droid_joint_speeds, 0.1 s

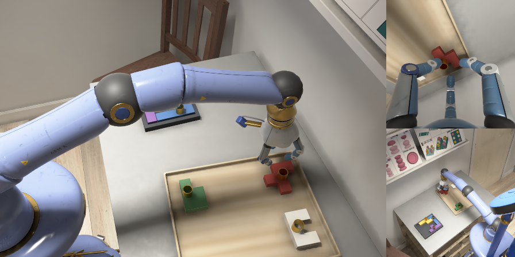R joints -9 62 -17 43 16 68 -31, 731 32 98, 14 0 -99, 87 47 13, 41, tips 0 -29 147, 25 14 146, -25 14 146. Torso joints 544. Base. Camera 393 -410 864, 15 59 -79, 97 -24 1

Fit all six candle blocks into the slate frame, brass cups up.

[0.20, 0.19, 0.05, -0.17, 0.05, -0.13, -0.11, 0.71, 0.000, 0.000, 0.000, 0.000, 0.000, 0.000, 0.000, 0.000, 0.000, 0.000, 0.000, 0.000, 0.00]
